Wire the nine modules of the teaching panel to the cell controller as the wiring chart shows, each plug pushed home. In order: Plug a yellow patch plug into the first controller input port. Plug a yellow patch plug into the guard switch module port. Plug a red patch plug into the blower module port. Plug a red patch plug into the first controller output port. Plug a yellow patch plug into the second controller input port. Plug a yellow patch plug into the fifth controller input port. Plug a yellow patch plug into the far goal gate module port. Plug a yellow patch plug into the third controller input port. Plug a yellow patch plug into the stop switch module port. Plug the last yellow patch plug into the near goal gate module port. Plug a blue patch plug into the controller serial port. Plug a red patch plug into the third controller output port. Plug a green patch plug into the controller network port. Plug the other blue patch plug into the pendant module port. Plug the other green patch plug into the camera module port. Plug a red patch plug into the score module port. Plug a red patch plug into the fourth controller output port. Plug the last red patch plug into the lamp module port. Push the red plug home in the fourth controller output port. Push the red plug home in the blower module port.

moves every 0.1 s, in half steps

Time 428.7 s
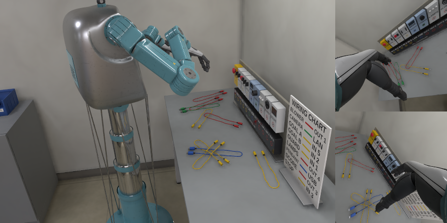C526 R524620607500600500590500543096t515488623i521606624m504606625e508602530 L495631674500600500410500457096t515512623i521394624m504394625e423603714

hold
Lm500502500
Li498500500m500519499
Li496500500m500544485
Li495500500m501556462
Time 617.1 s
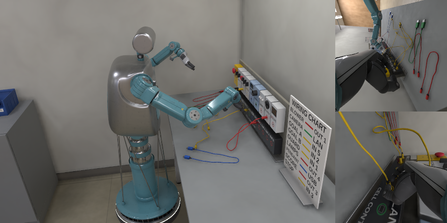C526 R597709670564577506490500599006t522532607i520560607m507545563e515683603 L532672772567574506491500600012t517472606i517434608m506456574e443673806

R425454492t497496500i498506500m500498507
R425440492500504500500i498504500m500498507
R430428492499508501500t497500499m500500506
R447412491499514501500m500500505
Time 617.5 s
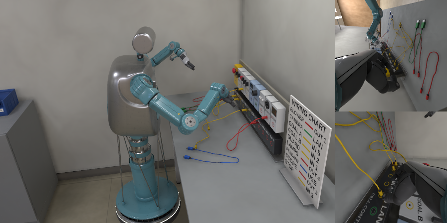C526 R581696669567574505493500600012t519528607i518566608m507543570e510686593 L532672772567574506491500600012t517472606i517434608m506456574e443673806

R464402491501520501500
R474402489501526501500e526472514
R474410489499530501500
R471426489499534501500
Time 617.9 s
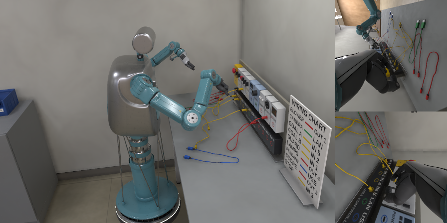C526 R574676666567574493511500599012t518528606i517566608m507543574e515680595 L532672772567574506490500600012t517472606i517434608m506456574e443673806

R470446488500536500500
R471464487500538500500
R471474489500538500500
R471482489500538500500
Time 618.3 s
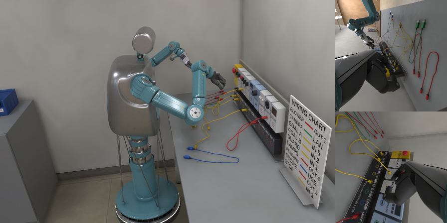C526 R568667663562574475537500593012t518528606i517566608m507543574e519676599 L532672772567574506490500600012t517472606i517434608m506456574e443673806

R471490489500538500500
R473494488500538500500
R471500489499536501500
R472502492499536501500e524448498
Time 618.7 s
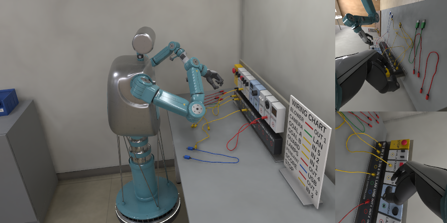C526 R561666660553575459561500579012t518528606i517566608m507543574e521674605 L532672772567574506490500600012t517472606i517434608m506456574e443673806

R473506494500536500500e536382462
R476512488500538500500e533352457
R476520485500538503500e521356478
R474528486500538503500e510376504
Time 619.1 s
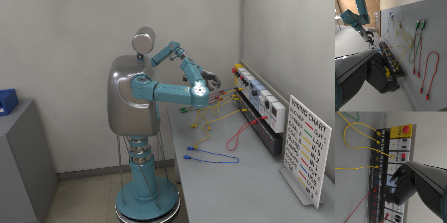C526 R555668657540574446580500559012t518528606i517566608m507543574e527647599 L532672772567574507490500600012t517472606i517434608m506456574e443673806

R476534488501538501500e505400515
R476542488501538501500e502426532
R477552489501538501500e502450541
R480564492501538501500e503474549
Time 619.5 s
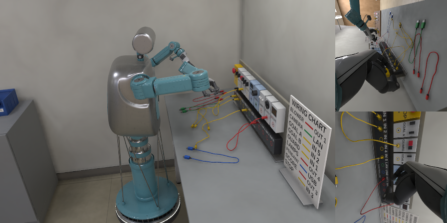C526 R549677654523574436594500534012t518528606i517566608m507543574e528630605 L532672772567574506490500600012t517472606i517434608m506456574e443673806

R479578493501538501500e505496549
R480590492503538500500e507520548
R481598493503536500500e505530549
R486600495501530501500e503524552
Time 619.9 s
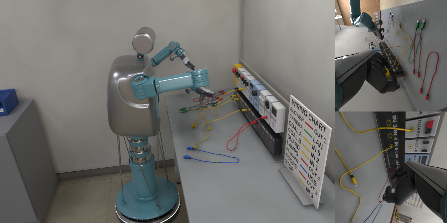C526 R544696652505574433600500507012t518528606i517566608m507543574e530633616 L532672772567574507490500600012t517472606i517434608m506456574e443673806

R487596496500522500500e501526545
R491580497500512500500e501536531
R496560499
R499534499
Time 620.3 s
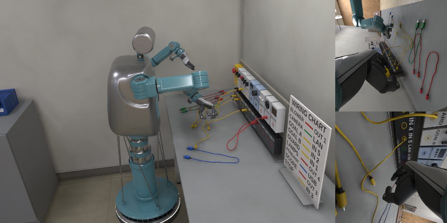C526 R542713651497574433600500496012t518528606i517566608m507543574e530640623 L532672772567574506490500600012t517472606i517434608m506456574e443673806

R500512500501500499500
hold
hold
hold
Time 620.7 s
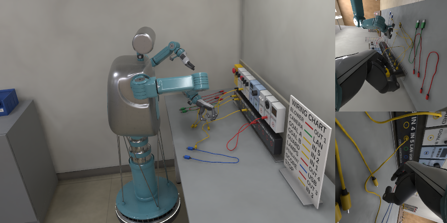C526 R542715651498574433600500496012t518528606i517566608m507543574e530641623 L532672772567574506490500600012t517472606i517434608m506456574e443673806

R500518503500500503500
R499534504
R499542504
R500542503501498499500
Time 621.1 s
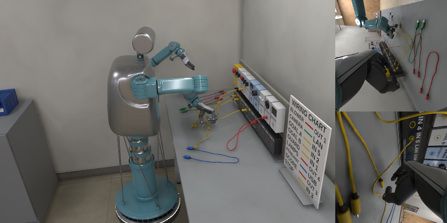C526 R542722652497574433600501496012t518528606i517566608m507543574e529645625 L532672772567574506490500600012t517472606i517434608m506456574e443673806

R499538501
R500532500
R500524500
R500516500
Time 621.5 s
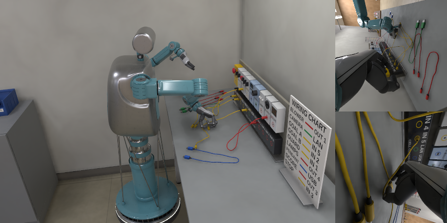C526 R542728652497574433600500497012t518528606i517566608m507543574e529650626 L532672772567574506490500600012t517472606i517434608m506456574e443673806

R500508500
hold
Rt500502500i500497500
Rt500505500i500495500
hold
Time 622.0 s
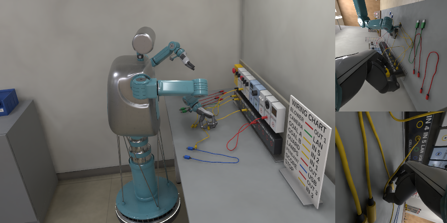C526 R542729652498575433600500497009t517530606i518564607m507543574e529651626 L532672772567574506490500600012t517472606i517434608m506456574e443673806

Ri501495500
Ri500495500
hold
Rt500502500i500496500
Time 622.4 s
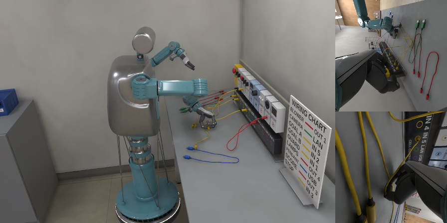C526 R542729652498575433600500497003t517533606i518559607m507543574e529651626 L532672772567574506490500600012t517472606i517434608m506456574e443673806

Rt500503500i500500501
Rt501504498i501495498m500500499
Rt502510494i502489494m500500497
Rt502515491i503484490
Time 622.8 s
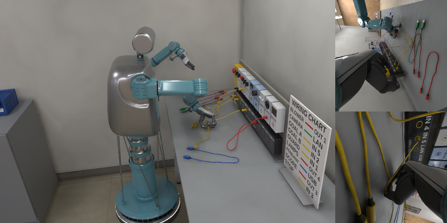C526 R542729652498575433600500497001t518535606i518559608m507543573e529651626 L532672772567574506490500600012t517472606i517434608m506456574e443673806

Ri503484491m500500497
Rm500500497
Rm500500497
Rm500500497
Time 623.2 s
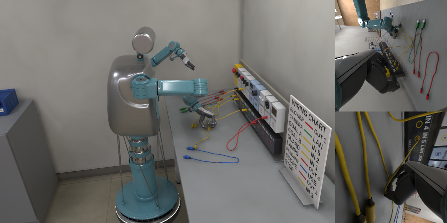C526 R542728652498575433600500497001t517535606i520558608m507543568e529650626 L532672772567574506490500600012t517472606i517434608m506456574e443673806

Rm500500497
hold
Rt502516491i502484490m500500497
hold
hold
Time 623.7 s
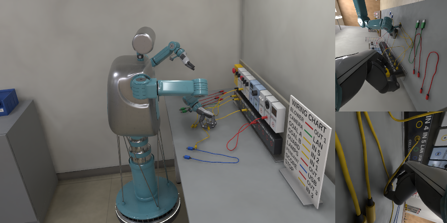C526 R542728652498575433600500497001t517535606i519558608m507543564e529650626 L532672772567574506490500600012t517472606i517434608m506456574e443673806

R500490497m500501498e501486501
R500476492
R506462470500494500500t502514492i502485491
R510460446499488501500t501510495i501489494m500501499
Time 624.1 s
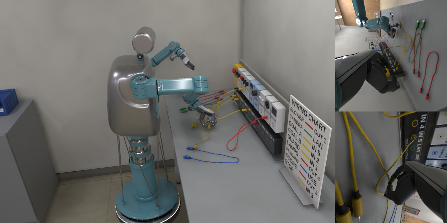C526 R543723648500575433600500500001t517535606i519558608m507544563e530646623 L532672772567574506491500600012t517472606i517434608m506456574e443673806

R518468423499482501500t501507497i501492496
R523478417500478500500e497448414
R524474437500472500500t501508496i502491495
R523466467500466500500t501510495i501490494
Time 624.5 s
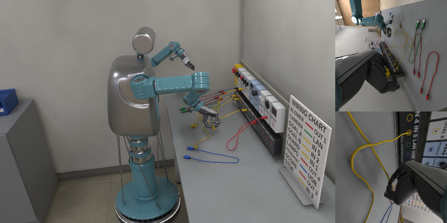C526 R548717634512575434598500519002t518535606i519558608m507545562e529635606 L532672772567574506491500600012t517472606i517434608m506456574e443673806

R521458492500464500500t501511494i501488493e485464449
R520454508500466500500t501513493i502487492e485474449
R520454514500466500500t501515492i503485491e483482448
R523454514500464500500t501513493i502487492e480482445
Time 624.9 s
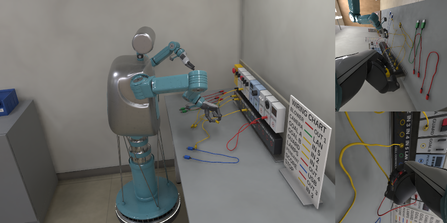C526 R553707635529575440590500544001t516535606i522557609m507545562e526629595 L532672772567574506491500600012t517472606i517434608m506456574e443673806

R523454514500464500500t502514492i499486491e477486445
R520454514500464500500t503515491i499485489e475488448
R522452515500464500500t504515492i498485490e472478448
R522454515500464500500i501484489
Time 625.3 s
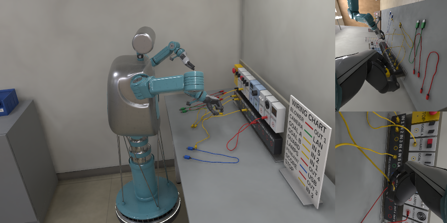C526 R559697639544574450575501566001t515535606i520557609m507545562e520625584 L532672772567574506491500600012t517472606i517434608m506456574e443673806

R520456516500464500500
R519460518501464501500e471488458
R520464522501464501500e475498462
R523468528500466500500
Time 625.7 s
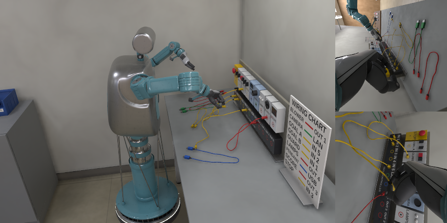C526 R564689644555575463555501584002t517535607i519557609m507545562e514622576 L532672772567574506490500600012t517472606i517434608m506456574e443673806

R523472533501466499500
R524480539503464500500
R525482540501464501500
R524482539500464500500
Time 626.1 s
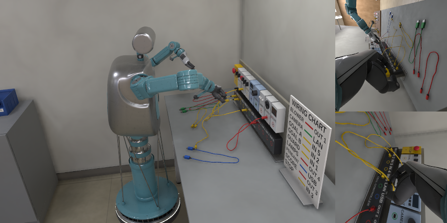C526 R569684653563575479531501595002t517535607i519557609m507545562e513619575 L532672772567574506490500600012t517472606i517434608m506456574e443673806

R522482540500464500500
R524484542500464500500
R528486540500464500500
R535490542501466501500
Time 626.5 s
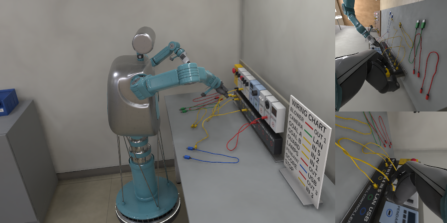C526 R575681662566575496505501600002t517535607i518557609m507545562e514614580 L532672772567574507490500600012t517472606i517434608m506456574e443673806

R553500537501470501500
R570510531501478499500t503515491i503486490
R567514520t502512493i502488492e518474589
R550514509501496499500t502511494i502490493e518504550
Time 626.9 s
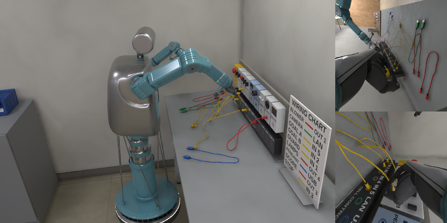C526 R588683668566575505492500600002t518535607i519557609m507545562e518604599 L532672772567574507490500600012t517472606i517434608m506456574e443673806

R526510502t501510494e512512517
R508504500t501507496i501493496e506508503
R501502501e501504499
R501500501e501504499
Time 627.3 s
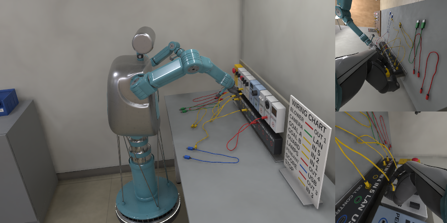C526 R590684668566574506491500600002t518534606i519557608m507545562e519606601 L532672772567574506490500600012t517472606i517434608m506456574e443673806

Re501502501
hold
hold
hold
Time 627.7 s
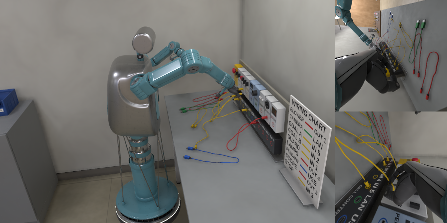C526 R590684668567574506491500600002t518534606i519557608m507545562e519606601 L532672772567574506490500600012t517472606i517434608m506456574e443673806

R503502503500498506500e503506500
R507504504499498510500e504508504
R510506501497498511500e507508513
R510508501499500510500e508506518
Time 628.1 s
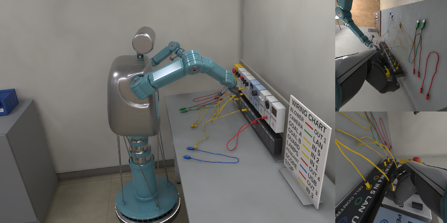C526 R592685669562579506490500599002t518534606i519557608m507545562e520607603 L532672772567574506490500600012t517472606i517434608m506456574e443673806

R513504501e506506514
R514502502e504506510
R514498502e504506507
R511498500e503504506
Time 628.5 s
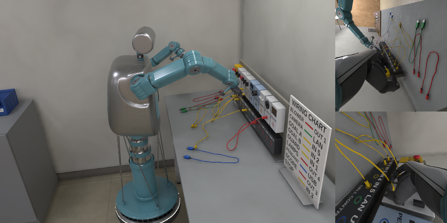C526 R595685669560579506490500600002t518534606i519557608m507545562e522608605 L532672772567574506490500600012t517472606i517434608m506456574e443673806

R510498501e503504506
R507496501e503504503
R507494501
R508492500
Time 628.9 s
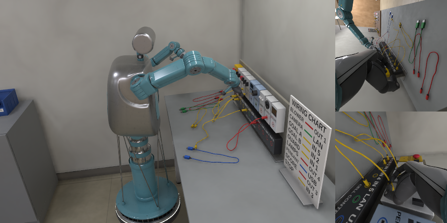C526 R596684669560580506490500600002t519534606i519557608m507545562e522609606 L532672772567574506490500600012t517472606i517434608m506456574e443673806

Rt500509496i501491495
Rt500511495i501490494
Rt500513494i501488493
Rt501514492i502487491
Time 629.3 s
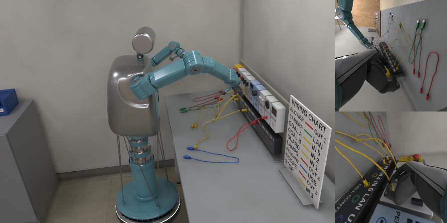C526 R596684669560580506490500600002t518534607i518557608m507545562e522609606 L532672772567574506490500600012t517472606i517434608m506456574e443673806

Rt501516491i503485491
Rt501517490i503485490
R507500498
R511498497
